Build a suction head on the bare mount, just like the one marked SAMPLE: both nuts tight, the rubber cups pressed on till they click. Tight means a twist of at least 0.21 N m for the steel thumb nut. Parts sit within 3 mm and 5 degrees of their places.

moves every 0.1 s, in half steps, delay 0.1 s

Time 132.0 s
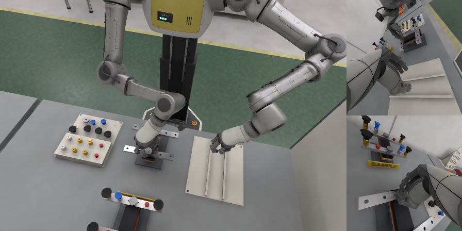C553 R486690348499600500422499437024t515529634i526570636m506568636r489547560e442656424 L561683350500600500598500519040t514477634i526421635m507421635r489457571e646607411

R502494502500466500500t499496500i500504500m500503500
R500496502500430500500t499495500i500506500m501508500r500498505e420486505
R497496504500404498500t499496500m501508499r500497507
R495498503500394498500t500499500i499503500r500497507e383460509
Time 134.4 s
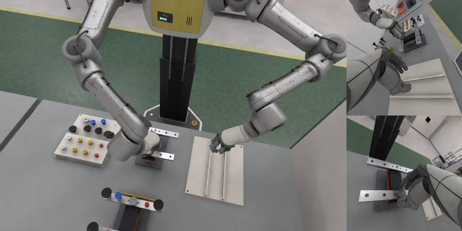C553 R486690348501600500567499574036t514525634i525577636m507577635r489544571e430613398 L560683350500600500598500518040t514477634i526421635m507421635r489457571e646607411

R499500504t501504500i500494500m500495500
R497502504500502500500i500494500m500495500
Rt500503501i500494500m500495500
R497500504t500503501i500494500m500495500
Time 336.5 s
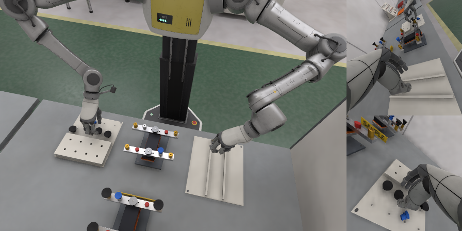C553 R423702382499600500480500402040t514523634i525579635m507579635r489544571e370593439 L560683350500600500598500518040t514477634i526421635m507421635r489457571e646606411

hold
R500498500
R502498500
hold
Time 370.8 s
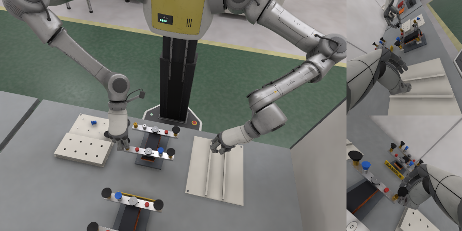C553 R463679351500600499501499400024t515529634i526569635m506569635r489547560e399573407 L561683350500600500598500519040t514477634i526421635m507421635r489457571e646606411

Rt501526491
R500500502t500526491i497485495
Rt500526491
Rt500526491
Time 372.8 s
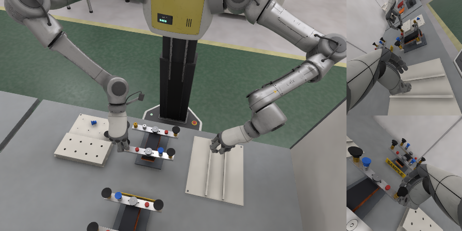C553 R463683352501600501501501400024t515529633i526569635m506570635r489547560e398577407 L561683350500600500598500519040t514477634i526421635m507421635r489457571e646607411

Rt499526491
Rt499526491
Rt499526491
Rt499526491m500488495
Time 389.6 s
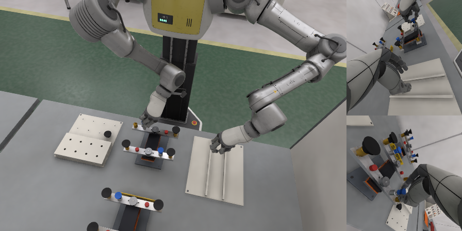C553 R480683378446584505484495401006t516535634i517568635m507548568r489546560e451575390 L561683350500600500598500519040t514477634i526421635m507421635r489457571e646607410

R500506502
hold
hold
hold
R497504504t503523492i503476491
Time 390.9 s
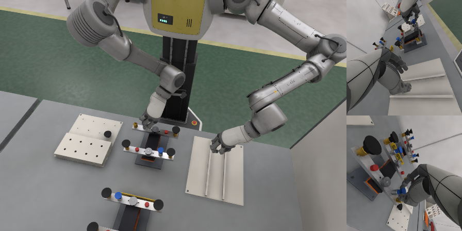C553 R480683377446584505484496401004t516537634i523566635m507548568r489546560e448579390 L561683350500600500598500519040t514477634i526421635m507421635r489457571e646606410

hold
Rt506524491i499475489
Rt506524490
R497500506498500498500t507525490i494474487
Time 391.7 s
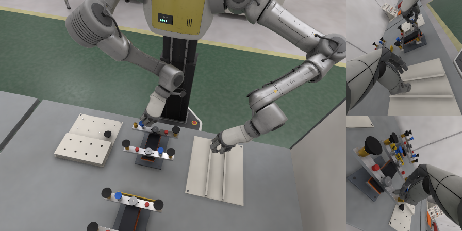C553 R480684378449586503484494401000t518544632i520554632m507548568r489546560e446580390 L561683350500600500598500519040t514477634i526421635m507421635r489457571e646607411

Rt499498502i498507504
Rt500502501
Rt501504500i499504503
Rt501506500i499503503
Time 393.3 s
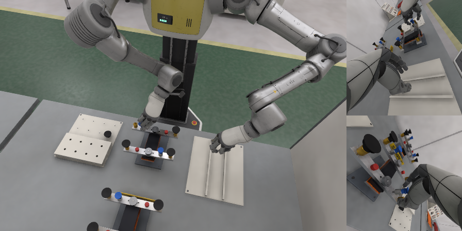C553 R479685378449586503484494401022t514525634i516579636m507547581r489543571e446580390 L561683350500600500598500518040t514477634i526421635m507421635r489457571e646607411

hold
Ri500499500
R500490502
R504476503
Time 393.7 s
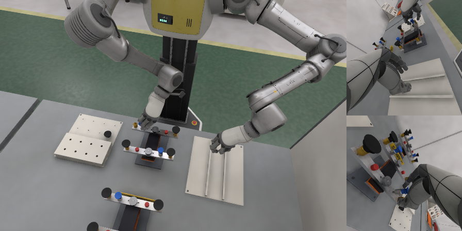C553 R479684378449586503484494401021t514525634i516577636m507547581r489543571e446579390 L560683350500600500598500518040t514477634i526421635m507421635r489457571e646607410

R506464503
R504458501
R502466502
R500482502
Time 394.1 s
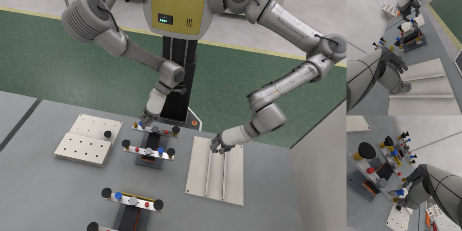C553 R480678378449586503484493401021t514525634i516577636m507547581r489543571e445575390 L561683350500600500598500519040t514477634i526421635m507421635r489457571e646607411

hold
hold
hold
Rt500499500i500501500
Rt498491501i501510501m499500509
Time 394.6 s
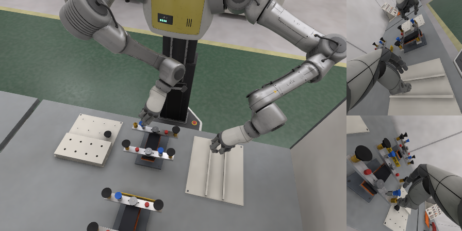C553 R481676378449586503484494401021t514525634i516577636m507547581r489543571e445573390 L561683350500600500598500519040t514477634i526421635m507421635r489457571e646607410

Rt496479502i502519502m497515537
Rt496473500i506529500m497542550
Rt496475498i506524498m499560540
Rt498485497i507514497m502542518
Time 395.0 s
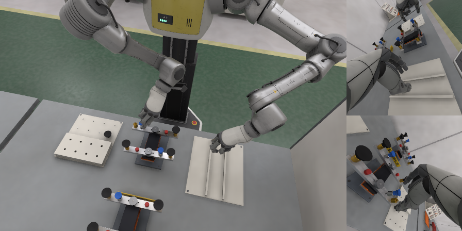C553 R481676378449586503484494401059t511505636i519598638m504562619r489543571e445573390 L561683350500600500598500518040t514477634i526421635m507421635r489457571e646607411

Rm503524502
Rm502511499
hold
R495498503501500494500t501504500i500495500m500494500
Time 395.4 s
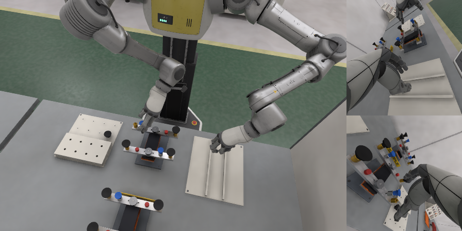C553 R481676378449586503484494401104t509491633i526612635m507609635r489543571e445573390 L561683350500600500598500519040t514477634i526421635m507421635r489457571e646607411

R492496501503498484500t501507500i500491500m500488500
R488496500502496474500t502509500i500489500m500487500e439488510
R484496497503496468500t502510500i500490500m500490500
R484496497506496466500t502510500i500490500m500490500
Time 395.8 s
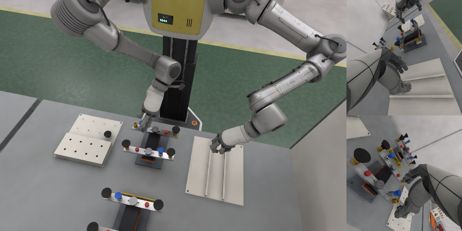C553 R480676377458591503485497401087t510498633i526602635m507600635r489543571e437572391 L561683350500600500598500518040t514477634i526421635m507421635r489457571e646606410

R484498497506496464500t502510500i500490500m500490500
R484498497504496464500t502511500i500490500m500489500
R484498497504496462500t502511500i500489500m500489500
R484498497504496462500t502511500i500489500m500489500e410510544
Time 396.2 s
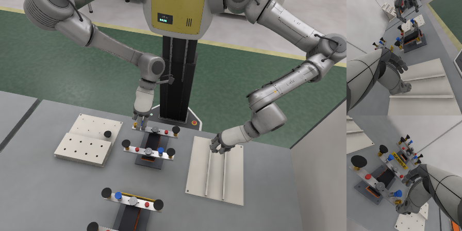C553 R478676376486599507489505401058t512512634i526588635m507586635r489543571e412573399 L561683350500600500598500519040t514477634i526421635m507421635r489457571e646606411

R484498499504496464500t502510500i500490500m500495500e415514547
R486500500501496468500t501508500i500496500m500496500e426520544
R488502500500496474500t500502500i500497500e443526539
R493508503501498482500t500502500
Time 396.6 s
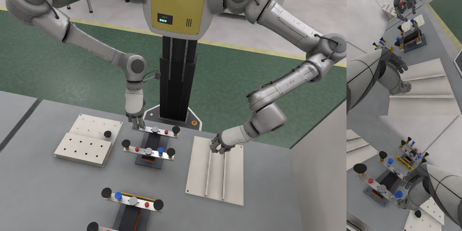C553 R476676376508599509493509401038t514523634i526577635m507578635r489543571e399575406 L561683350500600500598500519040t514477634i526421635m507421635r489457571e646607411

R497516504i500498500m500499500
R502520502501500496500t500499500i500499500
R502520502t500500501
R501518504t500506499i500497499m500497499r500500499
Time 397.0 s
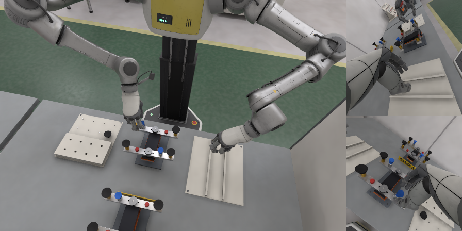C553 R476679376515598510495511401035t514525634i526576635m507576635r489543571e394580410 L561683350500600500598500519040t514477634i526421635m507421635r489457571e646607411

R501512504t500501500i500501500m500501500r500500501
R499506504m500501500
R500502502i500502501m500502501r500500501
R500500502
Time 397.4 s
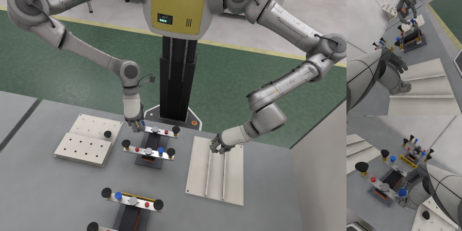C553 R477682376516598510495511401034t515526634i526576635m507576635r489543572e394583409 L561683350500600500598500518040t514477634i526421635m507421635r489457571e646607411

hold
hold
Rt500501501i500498500m500498500
Rt501504501i500494500m500495500
Rt501505500m500495500
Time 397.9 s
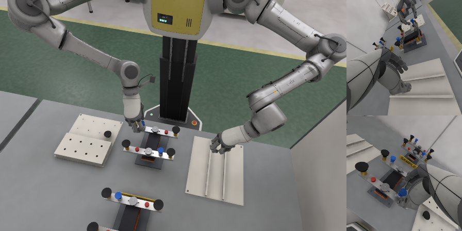C553 R477682376516598510495511401034t514525634i526575636m507575636r489543572e395583409 L561683350500600500598500519040t514477634i526421635m507421635r489457571e646607411

Rt501506500i500494500m500494500
Rt501506500i500494500m500494500
Ri500494500m500494500
Rt501505500i500494500m500494500
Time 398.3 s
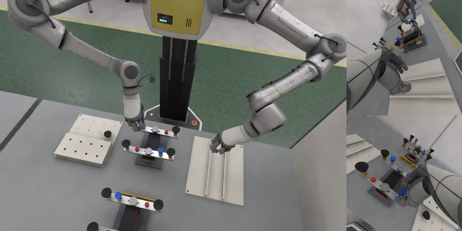C553 R477682376516598510495511401019t515532635i526567636m507568636r489543572e394583409 L561683350500600500598500519040t514477634i526421635m507421635r489457571e646607411

Rt500500499i500494500m500494500
Rt501506499i499497499m500497499r500500499
Rt502515496i498495498m500495497r500500497
Rt503524492i498492496m499493495
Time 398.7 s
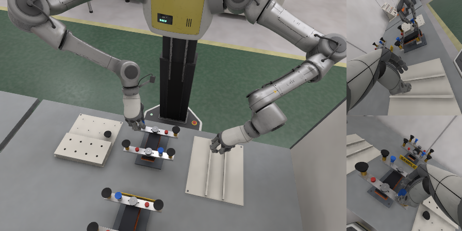C553 R477682376516598510495511401016t515532635i526563636m507564636r489543571e395583409 L561683350500600500598500519040t514477634i526421635m507421635r489457571e646607411

Rt502523492i498490496m499491495r500500497
Rt502523492i498488496m499489495r500500497
Rt502521493r500500497
Rt502521493r500500497
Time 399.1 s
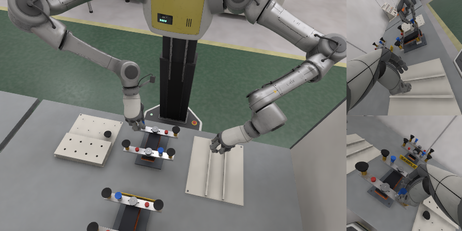C553 R477682376516598510495511401013t516535634i526564636m506565635r489543567e395583409 L561683350500600500598500519040t514477634i526421635m507421635r489457571e646607411

Rt502521493r500501497
Rt502522493r500501497
Rt502522493r500501497
R499498504498500502500t501522493
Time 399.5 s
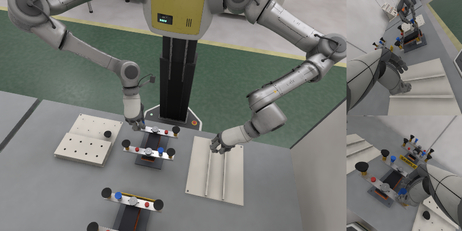C553 R477682376516598510495511401013t516535634i526564636m506564635r489544563e394583409 L561683350500600500598500519040t514477634i526421635m507421635r489457571e646607411

Rt501522493r500501498
R499498504497500504500t501522492
R499498504t501522492i498487495r500502499
R501496504498500502500t501521492
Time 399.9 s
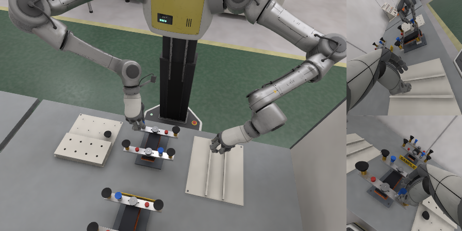C553 R477682376514599508495509401013t516535634i526564636m506565635r489546561e395584409 L561683350500600500598500519040t514477634i526421635m507421635r489457571e646607411

R501496504497500504500t501521492
R501498504t501522493m500490496
R501500504500500502500t501522493i497488496
R501498504497500504500t501522493
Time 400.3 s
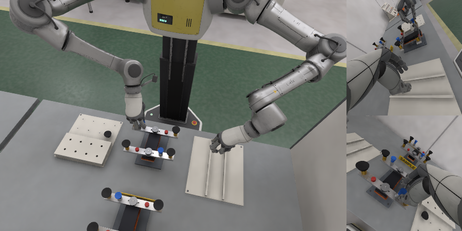C553 R477682376512599507495508400013t516535634i526564636m506564635r489547560e396584408 L561683350500600500598500519040t514477634i526421635m507421635r489457571e646607411

R501498504497500504500t501522492
Rt501522492
R499498504497500504500t501521492i498487495
Rt500521492
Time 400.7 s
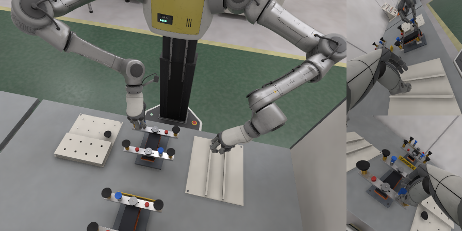C553 R478682377509599505494506400013t516535634i526564636m506564635r489547560e398584407 L561683350500600500598500519040t514477634i526421635m507421635r489457571e646607411

R499498504498500502500t500521492e509492493
R499500504497500504500t500522493e512496492
R501498504t500522493
R502498502500500502500t500522493
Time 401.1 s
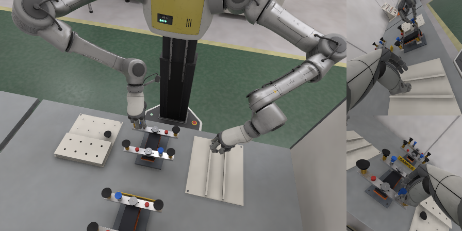C553 R478682377507600504494504400013t516535634i526564636m506564635r489547560e399584406 L561682350500600500598500519040t514477634i526421635m507421635r489457571e646607411

R499500504499500504500t500522493m500491496
R499498504497500504500t500522492
R501498504t500522492
R503498505498500502500t500522492
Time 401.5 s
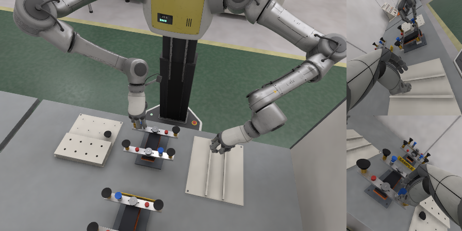C553 R478682377505600503494503400013t516535634i527564636m507564635r489547560e401584405 L561683350500600500598500518040t514477634i526421635m507421635r489457571e646607411

R501498504497500504500t500522493
R500498502497500504500t500522493
R501498504497500504500t500522492
Rt500522492
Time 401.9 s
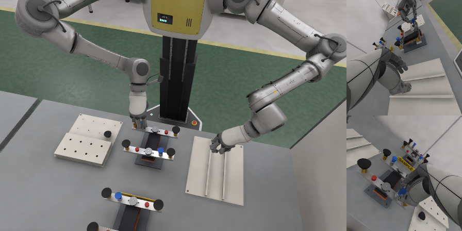C553 R479682377503600501494502400013t516535634i527564636m507564635r489547560e402584404 L561683350500600500598500518040t514477634i526421635m507421635r489457571e646606411

R499498504498500502500t500522492
R499498504497500504500t500522492
Rt500522492
R501498504500500502500t500522492
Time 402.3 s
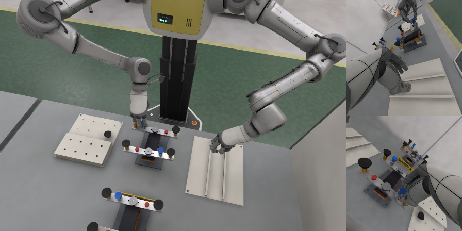C553 R479682378501600500494500400013t516535634i527564636m507564635r489547560e404584403 L561683350500600500598500519040t514477634i526421635m507421635r489457571e646606411

R502498502500500502500t500522492
Rt500522492
R498502502t500522492
R498506502t500522492
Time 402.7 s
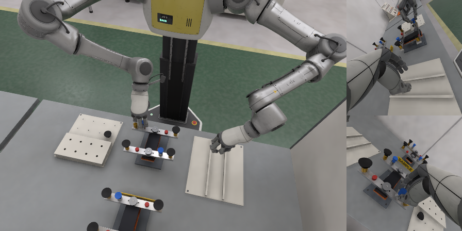C553 R479682377500600500494500400013t516535634i527564636m507564635r489547560e405584402 L561683350500600500598500519040t514477634i526421635m507421635r489457571e646606411

R498508502t500522492
R500506502t500522492
Rt500522492
R499500504t500522492
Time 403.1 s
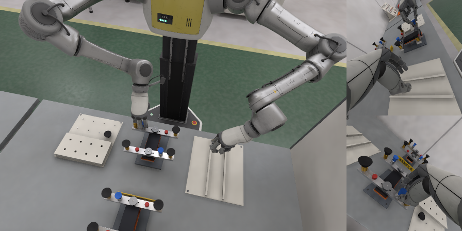C553 R479684377500600500494500400013t516535634i527564636m507564635r489547560e405586402 L561683350500600500598500518040t514477634i526421635m507421635r489457571e646606411

Rt500522492
Rt500522492
Rt500522492
R497500504t500522492
R495500503t500522492
Rt500522492
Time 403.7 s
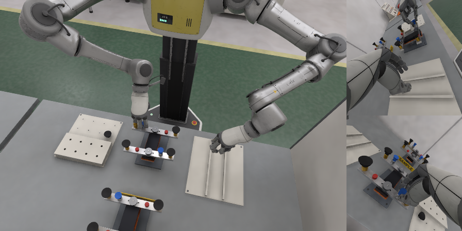C553 R479684377500600500494500400013t516535634i527564636m507564635r489547560e405586402 L561683350500600500598500519040t514477634i526421635m507421635r489457571e646606411

Rt500522492
Rt500522492
Rt500522492
Rt500516495i497490497m500493497
Rt500506499i499497499m500498499
Rt500499500i500501500m500501500
hold
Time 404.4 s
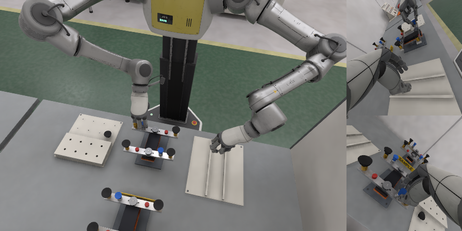C553 R479684377500600500494500400014t516534635i526564636m507565636r489547560e405586403 L561683350500600500598500519040t514477634i526421635m507421635r489457571e646606411

Ri500501500m500501500
Rt500500499
Rt500498500i500503500m500503500
Rt499494499i500508499m500507499r500499503
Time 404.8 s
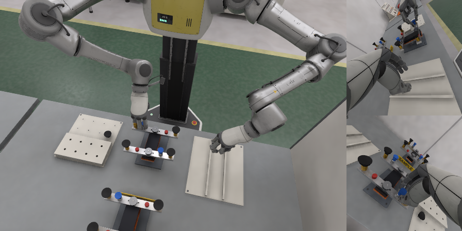C553 R479684377500600500494500400017t516533634i527566636m507566636r489547560e405586403 L561683350500600500598500519040t514477634i526421635m507421635r489457571e646606411

Rt499491499i499511499m500510499r500499506
Rt499494500i499508500r500499506
Rr500499506
Rr500498504
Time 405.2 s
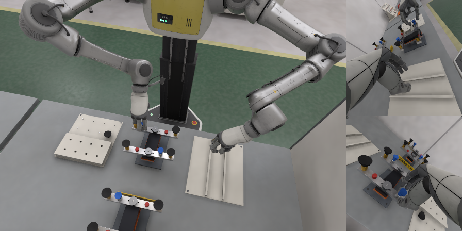C553 R479684377500600500494500400036t514525634i526577635m507576635r489545567e405586403 L561683350500600500598500519040t514477634i526421635m507421635r489457571e646606411

R497494504i500499500m500500501r500498504
R493472503498496500500e495470503 Le497502495
R486452502498490500500
R471468503500482500500
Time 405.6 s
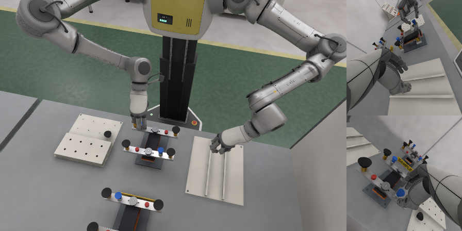C553 R478680377500600499497499400036t514525634i526576636m507577636r489543571e404584403 L561683350500600500598500518040t514477634i526421635m507421635r489457571e646606410

R459496503500472500500
R451514504500466500500
R447518503500466500500
R447518503500466500500
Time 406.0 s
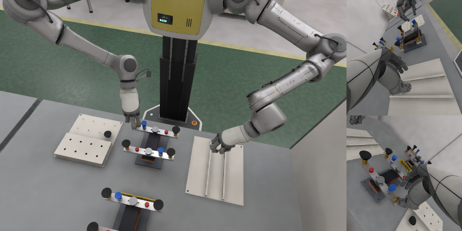C553 R468680378499600499521499402036t514525634i526576636m507577636r489543571e391578413 L560683350500600500598500519040t514477634i526421635m507421635r489457571e646606410

R449520504500466498500e442512555
R451520502500466498500e449514552
R451520502500466498500 Le494510497
R449522502500466500500
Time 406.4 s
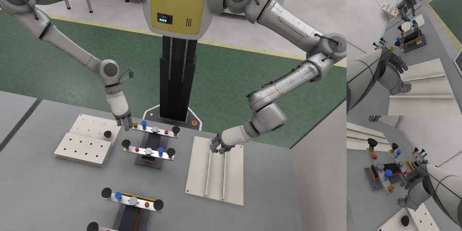C553 R457685378500600499546499411036t514525634i526576636m507577636r489543571e380580423 L561682350500600500598500518040t514477634i526421635m507421635r489457571e646607411

R449522502500466500500
R451518500500466498500
R453520502500468498500
R451520502500468500500
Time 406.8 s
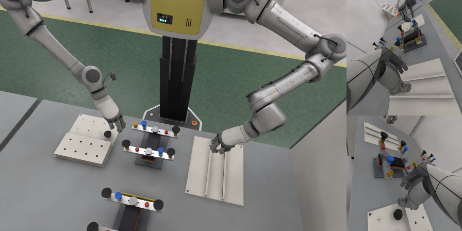C553 R448689378500600499565499424036t514525634i526576636m507577636r489543571e375580429 L560683350500600500598500519040t514477634i526421635m507421635r489457571e646607411

R451520502500466500500
R451524502500468498500
R455530503502470500500
R469538503500480500500
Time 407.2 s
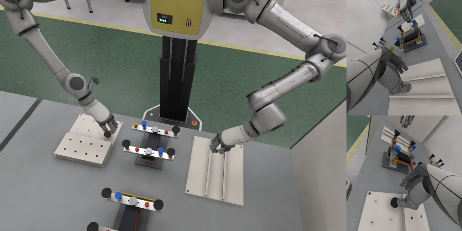C553 R437694378500600499581499442036t514525634i526576636m507577636r489543571e371585436 L560683350500600500598500519040t514477634i526421635m507421635r489457571e646607411

R488542502500492500500
R498530502500498500500
hold
hold
